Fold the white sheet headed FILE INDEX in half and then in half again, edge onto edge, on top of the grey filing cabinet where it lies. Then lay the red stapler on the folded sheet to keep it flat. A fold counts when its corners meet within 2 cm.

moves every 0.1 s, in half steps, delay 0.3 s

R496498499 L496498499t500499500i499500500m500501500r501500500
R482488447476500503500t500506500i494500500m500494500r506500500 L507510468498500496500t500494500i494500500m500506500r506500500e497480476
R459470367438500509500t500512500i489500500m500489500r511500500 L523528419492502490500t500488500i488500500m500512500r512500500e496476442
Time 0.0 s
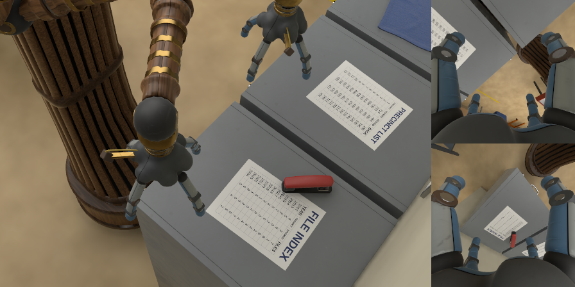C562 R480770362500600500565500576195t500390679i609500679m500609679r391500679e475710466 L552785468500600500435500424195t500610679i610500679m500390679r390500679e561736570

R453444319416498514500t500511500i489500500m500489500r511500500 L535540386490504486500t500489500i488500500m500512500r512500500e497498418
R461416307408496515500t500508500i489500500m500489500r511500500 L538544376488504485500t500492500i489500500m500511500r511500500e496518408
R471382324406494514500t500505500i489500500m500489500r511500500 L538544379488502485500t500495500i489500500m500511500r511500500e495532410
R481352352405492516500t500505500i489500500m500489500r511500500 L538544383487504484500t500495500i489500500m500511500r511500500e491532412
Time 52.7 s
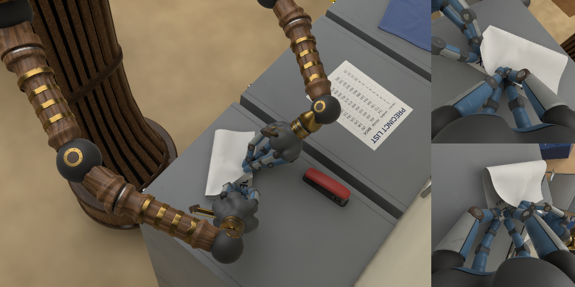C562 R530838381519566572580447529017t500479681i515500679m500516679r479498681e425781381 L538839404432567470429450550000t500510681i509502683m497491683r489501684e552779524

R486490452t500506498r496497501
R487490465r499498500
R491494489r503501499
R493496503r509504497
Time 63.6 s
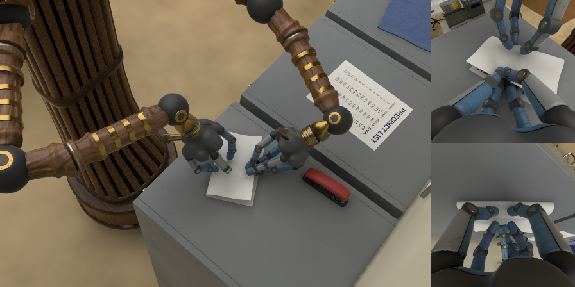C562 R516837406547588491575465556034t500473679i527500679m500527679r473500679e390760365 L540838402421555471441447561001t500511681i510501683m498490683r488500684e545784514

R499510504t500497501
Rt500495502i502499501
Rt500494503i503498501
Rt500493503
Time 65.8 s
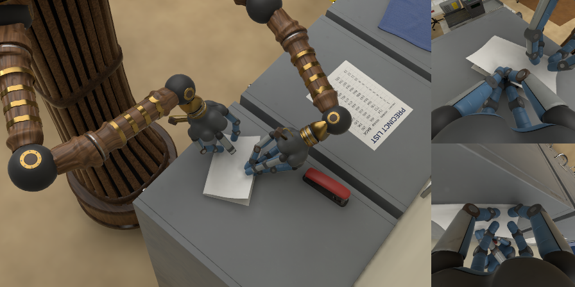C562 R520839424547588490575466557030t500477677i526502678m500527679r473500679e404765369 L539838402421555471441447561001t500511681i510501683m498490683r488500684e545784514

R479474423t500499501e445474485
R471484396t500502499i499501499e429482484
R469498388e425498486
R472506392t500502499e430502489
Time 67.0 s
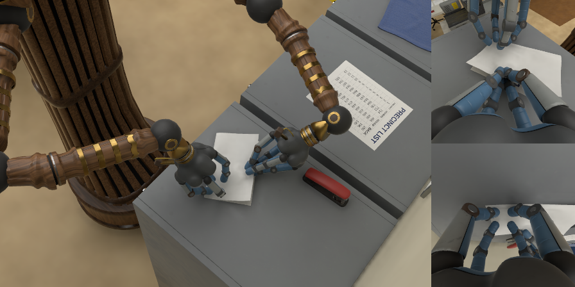C562 R512839389547588490575466557031t500476677i526501678m500527679r473500679e380762364 L540838402421555471441447561001t500511681i510501683m498490683r488500684e545784514

Rt500493504i503497502
Rt500492504i504497502
Rt500491504
Rt500490504i504496502 Lt500487493i479499490m502521490r523500489
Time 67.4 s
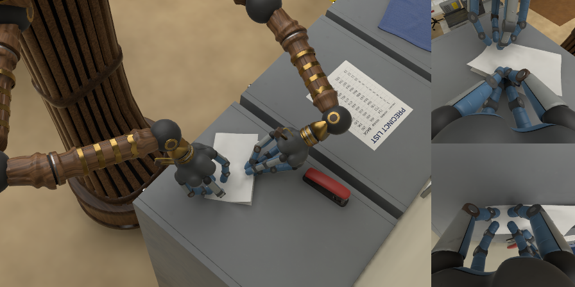C562 R512839389547588490575466557031t500477677i525502678m500527679r473500679e380762364 L540838402421555471441447561001t500511681i510501683m498490683r488500684e545784514

Rt500490505i505496502 Lt500499497i493499495m502508495r510500494
Rt500489505 L499496504t500506496i508499497m502492497r494500496
Rt500489505i506497502 Lt500513500i513499496m502487496r491500494
Rt500488505 L501494503t500515500i516498496m502483496r486499494
Ri506497503 Lt500508500i512499498m501488498r489500498
Rt500487505 L502496504t500501499i504500500m500495500r495500501
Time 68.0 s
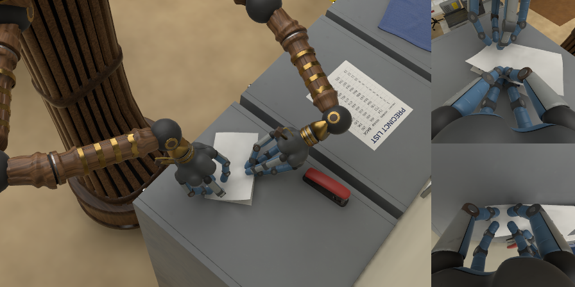C562 R512839389547588490575466557032t500476677i526500678m500527679r473500679e380762364 L540838402421555471441447561004t500513680i512502683m498489683r487501684e545784514

Ri506498503 L503498507m500500501r496500502
Rt500487506i507498503 L509496508m500501500r497499502
Rt500486506 L517492511r497499501
L525486512
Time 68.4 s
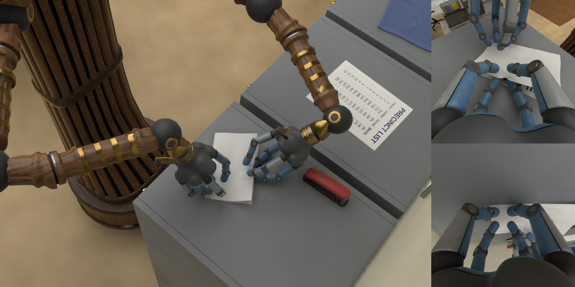C562 R512839390547588490575466557033t500475678i526499678m500527679r473500679e380762364 L540837402421555471441447561031t500525679i525500679m500475678r478501677e545783514

Ri507499503 L529482515r500499500
Rt500485506 L533462527499500497500r501500500
Ri508499503 L537432549500502493500r502500500
Rt500484506i508499503 L539412567498508482500
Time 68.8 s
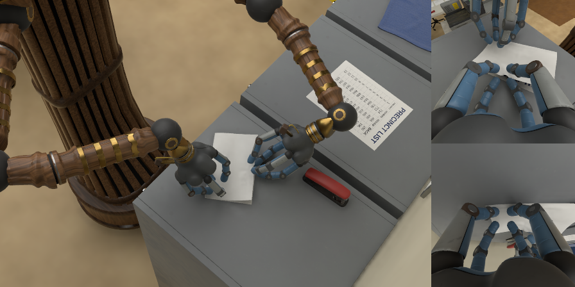C562 R512839390547588490575466557033t500475678i526499679m500527679r473500679e380762364 L544836404421555471441447561028t500524679i524500679m500476679r475500679e545782513

Ri508500503 L534408578495514468500e546424574
Rt500484506 L527416578493520457500
Rt500484506i508500503 L516428573492524451500
R499516502503500507500t500484506 L503446564492524447500
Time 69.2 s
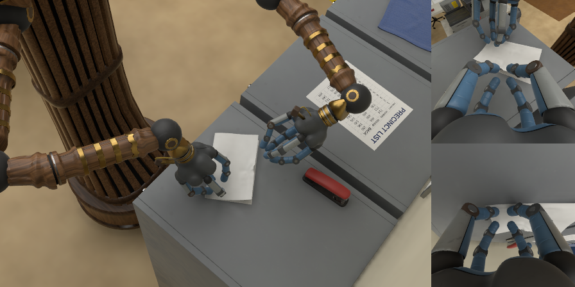C562 R512839390547588490575466557033t500475678i526499679m500527679r473500679e380762364 L552823413425560472439452563028t500524679i524500679m500476679r476500679e552774523

R503516499505500521500t500484506 L489468555493526442500
R506516499506500531500i507500503 L480482552491528441500
R506516502507502533500 L480486552492528440500
R504518501507502533500e584482515 L479486553492528440500
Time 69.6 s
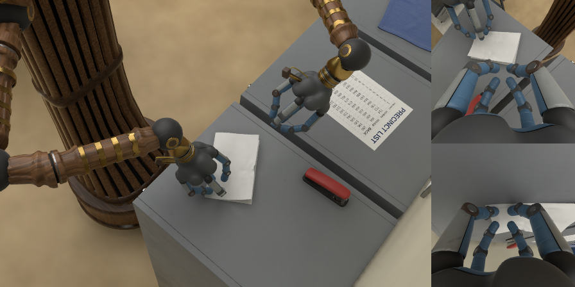C562 R512839390546589491576467557034t500474678i527499679m500527679r473500679e381761364 L557808429448582478437480575028t500524679i524500679m500476679r476500679e560756544

R502518501507500533500i507500503 L474486553491528438500
R501518503505500532500 L473488551491528438500
R499518502506500531500t500485505 L473490551492528440500
R496518502504500522500 L474490553492526440500
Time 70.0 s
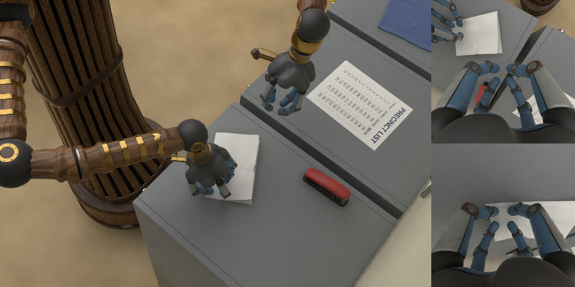C562 R514840389523597496582483555034t500473679i528500679m500527679r473500679e397754367 L555806440486597479453513588028t500524679i524500679m500476679r476500679e562740560

L477492552491526438500
Rt500488504i506502502 L479492539492522454500
R493514500500500500500t500489504i506503502 L486494517497510479500
Rt500491504
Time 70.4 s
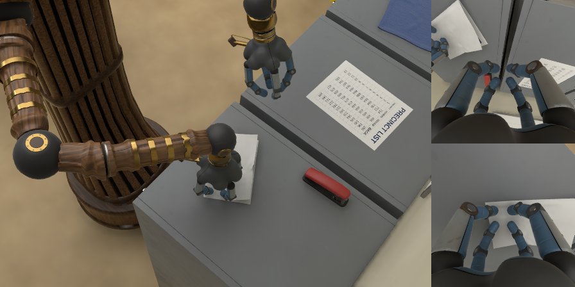C562 R514841390501600500584499555037t500471679i528498679m500527679r473500679e411753371 L552804452527591470484535592028t500524679i524500679m500476679r476500679e559725573

Ri505503502
Rt500492504i505504502
Rt500493504i504504502
Rt500493503
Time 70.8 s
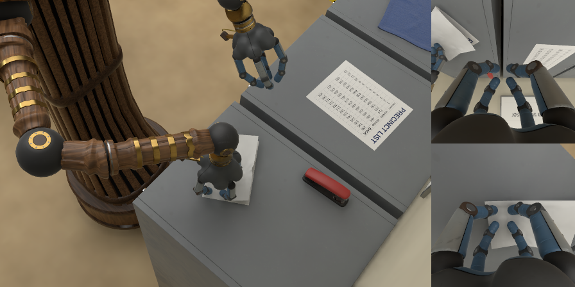C562 R514841390500600500583500555038t500470679i529499679m500527679r473500679e412753371 L550802457543583463502540592028t500524679i524500679m500476679r476500679e557720577

Rt500494503i503503501 L496500495
Ri503503501 L497500493
Rt500494502
Rt500495502i502503501 L497500498
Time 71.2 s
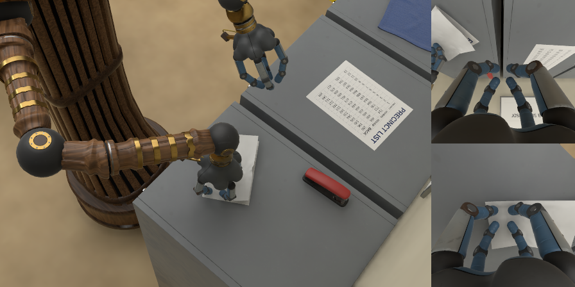C562 R514841390500600500584500555037t500471680i529500680m500527679r473500679e412753371 L550802457543583464501540592028t500524679i524500679m500476679r476500679e557720577

hold
Rm499500500
R497512501t500496502i501503501
R497510501
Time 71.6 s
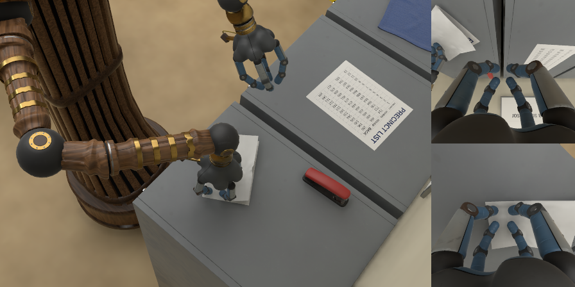C562 R514841390500600500584500555036t500471679i529500679m500527679r473500679e412753371 L550803456543583464501540592028t500524679i524500679m500476679r476500679e557720576

R498508503501492498500
R497508508501478498500t500497502i501503501
R498508511499468497500i501503500
R498508511499466497500i501502500
R498508513501464498500t500497501i501501500
